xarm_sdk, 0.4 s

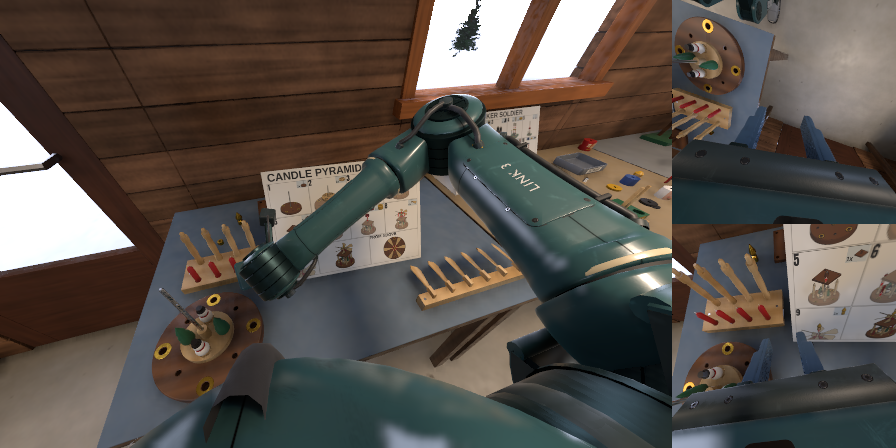R 438 25 144, 66 8 -74, 13 -99 0, 35. L 349 471 257, 3 -14 -99, -8 99 -14, 50. Base. Head -17 43. Camera 108 -24 548, 69 -21 -69, -29 -96 0
right.set_servo_cartesian([437.6, 24.5, 144.0, 180.0, -42.0, 7.3])
right.set_gripper_position(267)
left.set_servo_cartesian([349.1, 471.2, 257.0, -172.1, 0.9, -175.5])
left.set_gripper_position(383)
base.move(0.0, 0.0, 0.0)
head.move(-17.2, 43.4)

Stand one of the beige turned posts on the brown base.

right.set_servo_cartesian([437.8, 24.6, 144.4, 179.9, -42.0, 7.3])
left.set_servo_cartesian([404.2, 444.8, 208.2, -162.2, 6.0, -192.7])
head.move(-17.3, 43.4)
